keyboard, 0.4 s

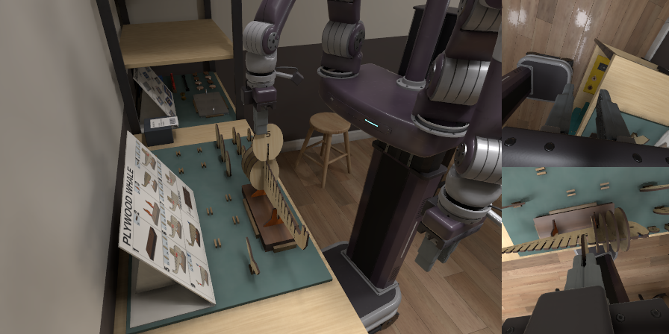R 22 402 714, 0 100 0, -27 0 96, 4. L 330 479 364, -1 100 0, -90 -1 -44, 32. Base. Camera 708, -1 59 80, 100 1 0

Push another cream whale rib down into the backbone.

R> f35 z2
